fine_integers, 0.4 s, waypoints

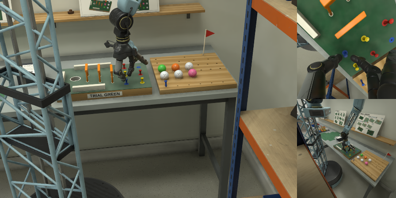R 403 -85 66, 11 6 -99, 99 -2 11, 23, tips 0 -24 176, 30 122 160, 0 22 178, -30 122 160. Base. Camera -860 -1033 832, 73 48 -50, 53 -85 -3
40309,-8462,6594,22087,21761,1787,2296,0,-2412,17555,3034,12190,15958,0,2214,17814,-3034,12173,15973,0,0,0

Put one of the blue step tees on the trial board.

42577,-8495,7214,22101,21769,1775,2381,0,-2494,17535,3034,12490,15658,0,2234,17809,-3034,12329,15788,-10,-2,-2
